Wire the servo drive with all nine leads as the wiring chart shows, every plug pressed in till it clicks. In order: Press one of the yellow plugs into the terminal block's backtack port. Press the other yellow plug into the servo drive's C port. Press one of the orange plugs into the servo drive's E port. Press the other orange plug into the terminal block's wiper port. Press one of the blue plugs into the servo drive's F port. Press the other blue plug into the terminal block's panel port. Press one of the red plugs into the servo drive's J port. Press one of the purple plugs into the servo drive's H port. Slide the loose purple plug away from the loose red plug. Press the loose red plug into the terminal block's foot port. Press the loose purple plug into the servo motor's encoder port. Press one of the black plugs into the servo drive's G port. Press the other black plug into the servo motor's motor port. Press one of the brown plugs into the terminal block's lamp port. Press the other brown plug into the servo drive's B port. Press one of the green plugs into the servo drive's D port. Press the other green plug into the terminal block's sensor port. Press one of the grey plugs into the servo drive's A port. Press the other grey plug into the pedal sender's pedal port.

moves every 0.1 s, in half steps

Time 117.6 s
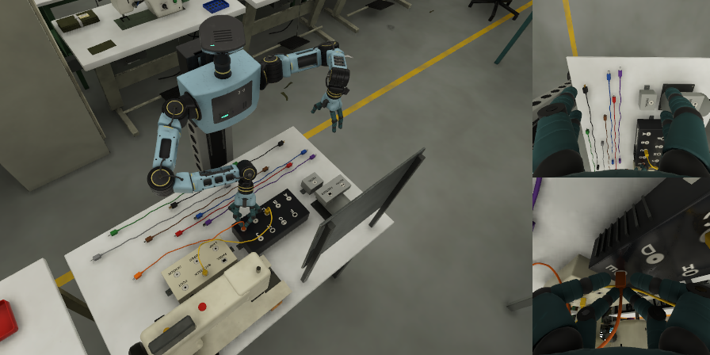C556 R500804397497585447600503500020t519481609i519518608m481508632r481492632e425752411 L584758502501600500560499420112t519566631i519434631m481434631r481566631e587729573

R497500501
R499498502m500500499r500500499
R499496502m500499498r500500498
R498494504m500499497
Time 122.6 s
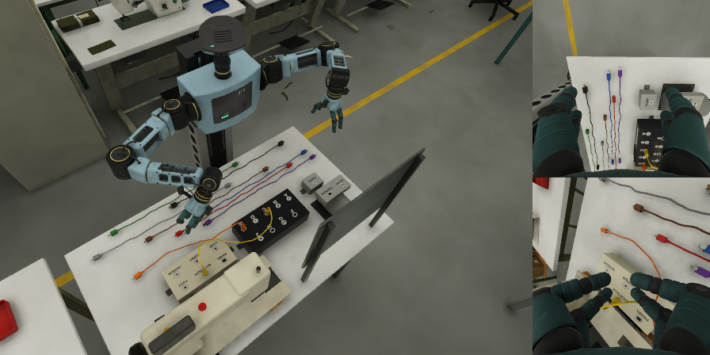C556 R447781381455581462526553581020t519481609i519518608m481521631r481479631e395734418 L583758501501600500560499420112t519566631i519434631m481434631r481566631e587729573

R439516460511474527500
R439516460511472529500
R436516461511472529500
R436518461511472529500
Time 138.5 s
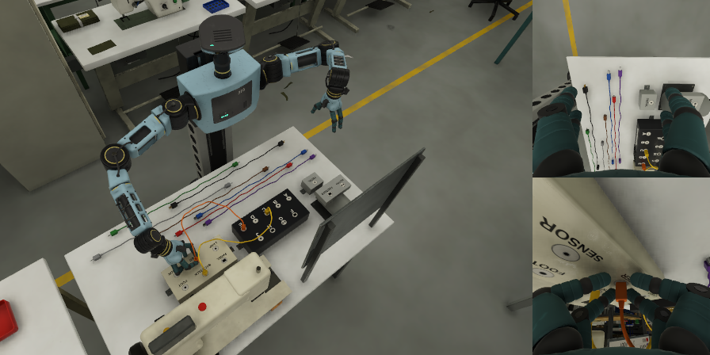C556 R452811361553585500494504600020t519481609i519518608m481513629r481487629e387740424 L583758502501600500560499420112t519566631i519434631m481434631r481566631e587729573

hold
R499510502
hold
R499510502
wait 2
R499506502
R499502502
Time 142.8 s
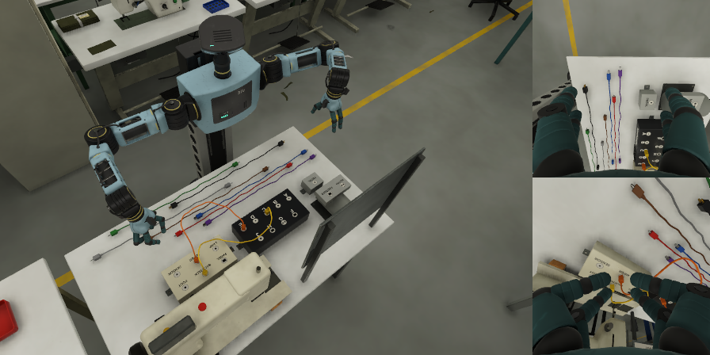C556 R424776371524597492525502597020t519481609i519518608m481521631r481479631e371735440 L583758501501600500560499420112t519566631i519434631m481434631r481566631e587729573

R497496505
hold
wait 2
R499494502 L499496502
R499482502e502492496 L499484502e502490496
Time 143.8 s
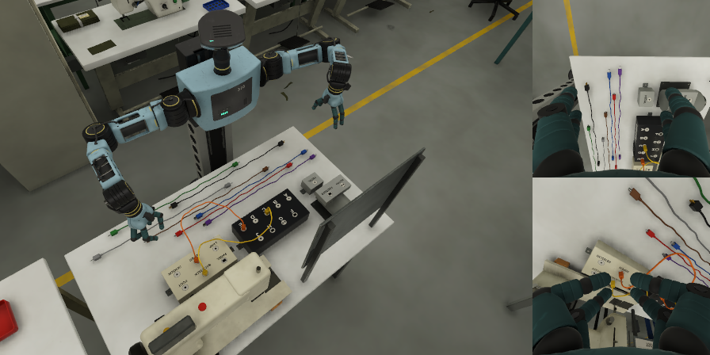C556 R423768371523597492526502597020t519481609i519518608m481521631r481479631e372730440 L583751501501600500560499420112t519566631i519434631m481434631r481566631e587723573

R499438502e501442498 L499438502e501442498
R499442502e501442498 L499442502e501442498
R499444502e500442500 L499446502e500444500
R499452502e500444500 L499452502e499446502
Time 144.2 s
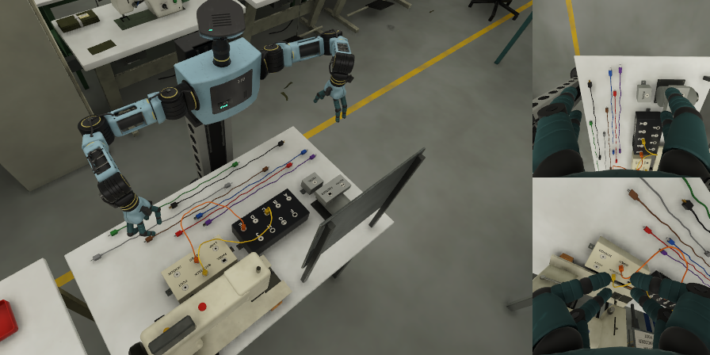C556 R423760371523597492526502597020t519481609i519518608m481521631r481479631e372721440 L583742501501600500560499420112t519566631i519434631m481434631r481566631e587713573

R501466503e499454502 L500466504e498456504
R500482504
hold
L499498502
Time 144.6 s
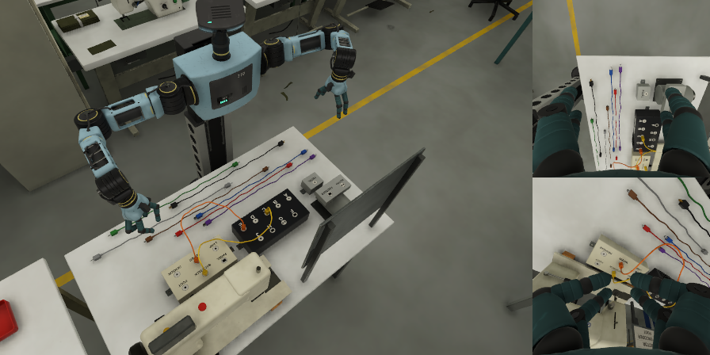C556 R423754371523597492526502597020t519481609i519518608m481521631r481479631e371715440 L583737502501600500560499420112t519566631i519434631m481434631r481566631e587708573

hold
hold
R499498502 B500497500
B500489500
B501477500
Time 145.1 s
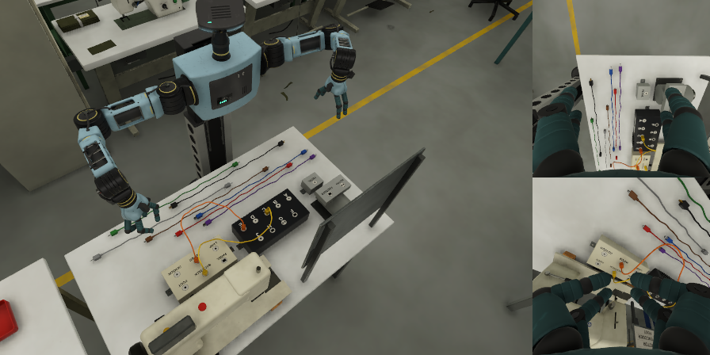C556 R423754371523597491526502597020t519481609i519518608m481521631r481479631e370715439 L583737501500600499560499420112t519566631i519434631m481434631r481566631e585708572

B502466500
B502457500
B502449500
B502444500
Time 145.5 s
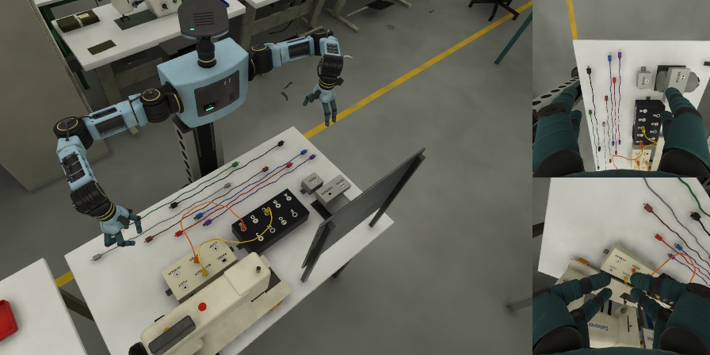C556 R408754358523597492526502597020t519481609i519518608m481521631r481479631e356715427 L568737488501600500560499420112t519566631i519434631m481434631r481566631e571708560

B503443500
B503445500
B502448500
B502453500
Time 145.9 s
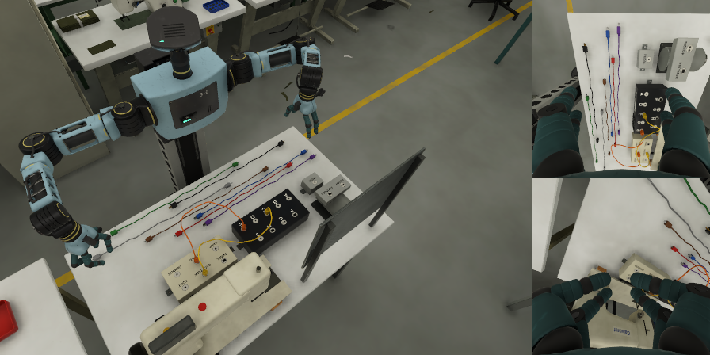C556 R389755342524597492526502597020t519481609i519518608m481521631r481479631e338715412 L549737472501600500560499420112t519566631i519434631m481434631r481566631e553708545

B502462500
B501473500
B500484500
hold
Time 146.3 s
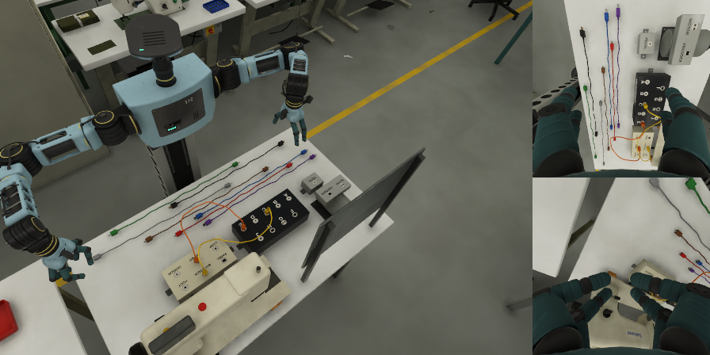C556 R379755334524597492526502597020t519481609i519518608m481521631r481479631e328715403 L539737464501600500560499420112t519566631i519434631m481434631r481566631e543708537

hold
hold
hold
hold
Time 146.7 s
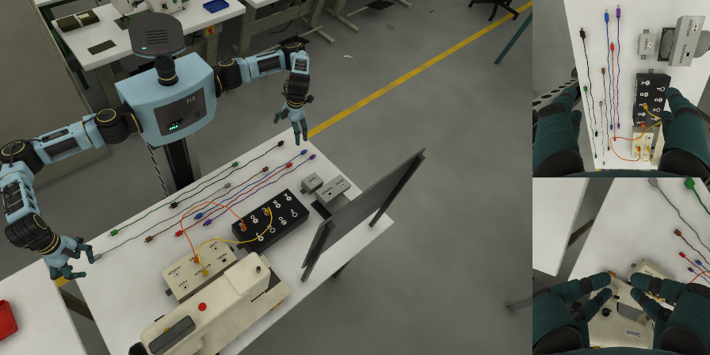C556 R380754335523597492526502597020t519481609i519518608m481521631r481479631e328715403 L540737465501600500560499420112t519566631i519434631m481434631r481566631e543708536

hold
hold
hold
hold
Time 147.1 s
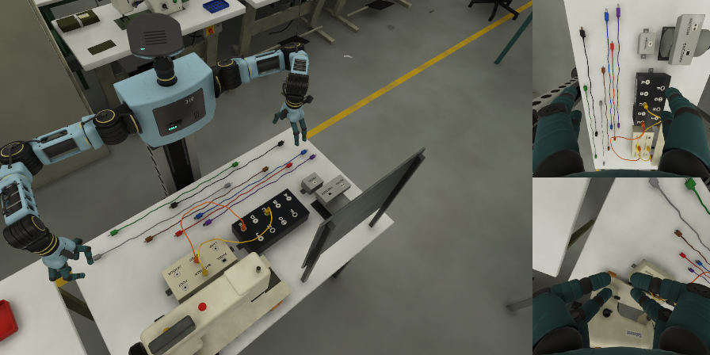C556 R380754334523597492526502597020t519481609i519518608m481521631r481479631e328715403 L539737464501600500560499420112t519566631i519434631m481434631r481566631e543708536

hold
hold
hold
hold
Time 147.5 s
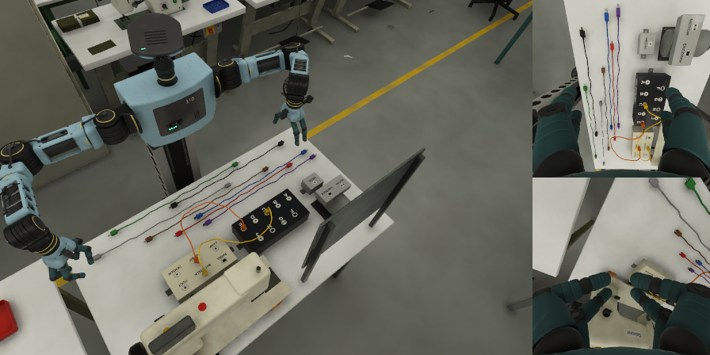C556 R380754334523597492526502597020t519481609i519518608m481521631r481479631e328715403 L540737464501600500560499420112t519566631i519434631m481434631r481566631e543708536

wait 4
Lt500497500i500504500m500504500r500496500
Lt500488500i500512500m500512500r500488500
Lt500488500i500512500m500512500r500488500
Lt500489500i500511500m500511500r500489500
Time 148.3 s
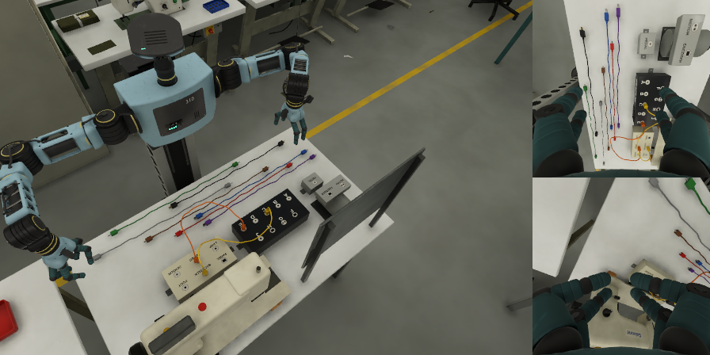C556 R380754334523597492526502597020t519481609i519518608m481521631r481479631e328715403 L540737464501600500560499420096t519556631i519443631m481443631r481557631e543708536

Lt500489500i500511500m500511500r500489500
Lt500489496i500511498m500511498r500489498
Lt500489491i500511493m500511493r500489493
Lt500483483i500513486m500513486r500487486
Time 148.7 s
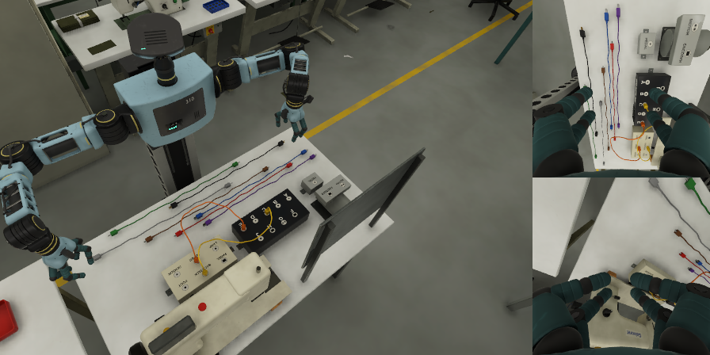C556 R380754334523597492526502597020t519481609i519518608m481521631r481479631e328715403 L540737464501600500560499420069t519542627i519456629m481456629r481544629e543708536

Lt500486484i500515483m500515483r500484483
Lt500489488i500513486m500513486r500487486
Lt500492493i500510490m500510490r500491490
Lt500492497i500509494m500508494r500492494
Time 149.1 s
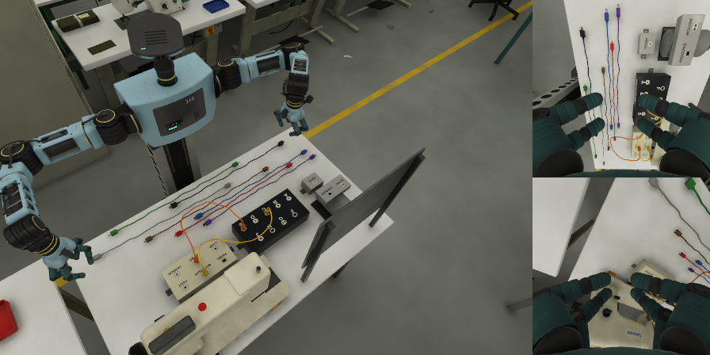C556 R380754334523597492526502597020t519481609i519518608m481521631r481479631e328715403 L540737464501600500560499420037t519525610i519473612m481473612r481527612e543708536

Lt500497499i500508497m500508497r500492497
Lt500497499i500502498m500502498r500498498
Lt500499500i500501499m500501499r500499499
Lt500497499i500504498m500504498r500496498
Lt500499499i500502499m500502499r500498499
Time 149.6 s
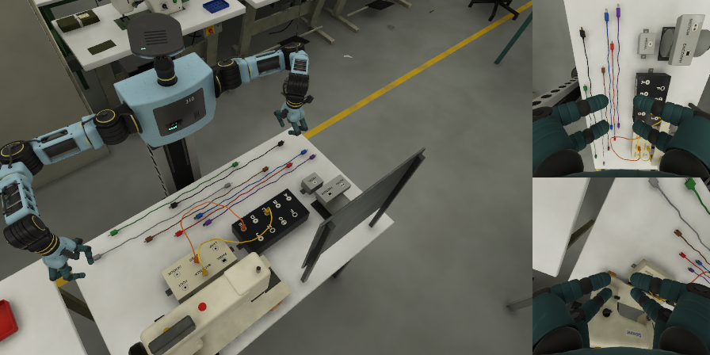C556 R380754334523597492526502597020t519481609i519518608m481521631r481479631e328715403 L540737464501600500560499420025t519520609i519479609m481479609r481521609e543708536

Lt500497499i500505498m500505498r500495498
Lt500500501i500500501m500500501r500500501
Lt500501501
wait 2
Lm500505503r500495503
hold
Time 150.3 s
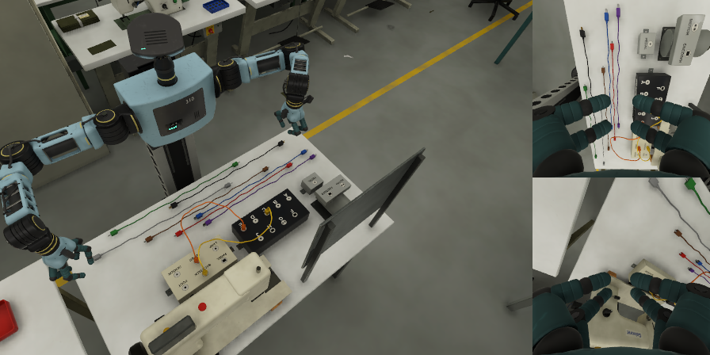C556 R380754334523597492526502597020t519481609i519518608m481521631r481479631e328715403 L540737464501600500560499420023t519520609i519481609m481481610r481519610e543708536

Lm500506503r500494503
Lm500506503r500494503
Lm500506503r500494503
Lm500506503r500494503
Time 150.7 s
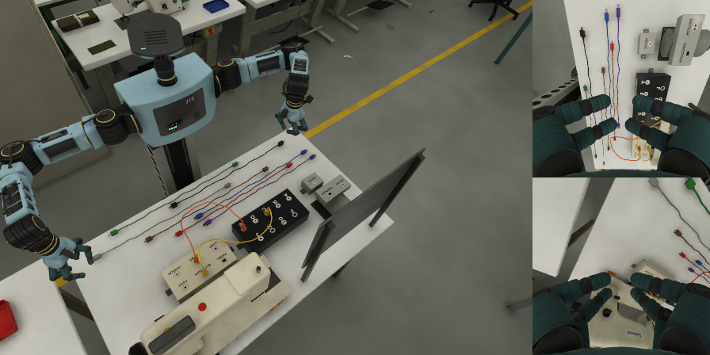C556 R380754334523597492526502597020t519481609i519518608m481521631r481479631e328715403 L540737464501600500560499420023t519520609i519481609m481488614r481512614e543708536

Lm500506502r500494502
Lm500503503r500497503
Lm500501504r500499504
Lm500499504r500502504
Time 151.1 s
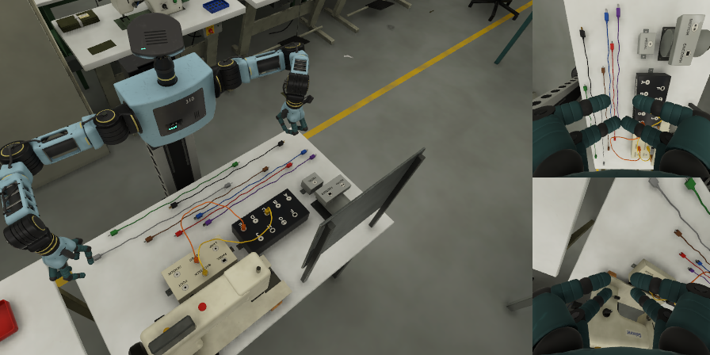C556 R380754334523597492526502597020t519481609i519518608m481521631r481479631e328715403 L540737464501600500560499420023t519520609i519481609m481492617r481508617e543708536

Lm500497504r500503504
Lm500496504r500504504
Lm500496504r500504504
Lm500496504r500504504
Lm500496504r500504504
Lm500496504r500504504
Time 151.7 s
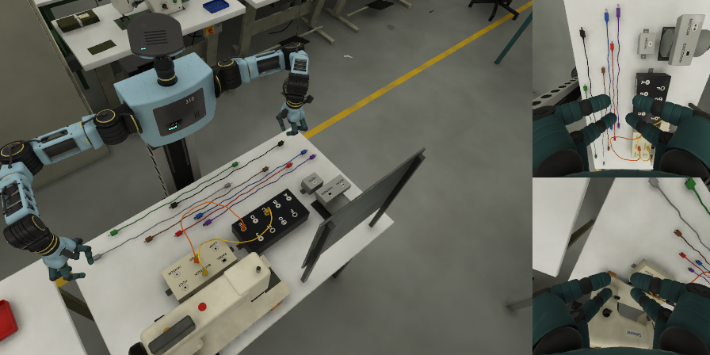C556 R380754334523597492526502597020t519481609i519518608m481521631r481479631e328715403 L540737464501600500560499420023t519520609i519481609m481486625r481514625e543708536

Lm500495504r500504504
Lm500495504r500505504
Lm500495503r500505503
Lm500495503r500505503
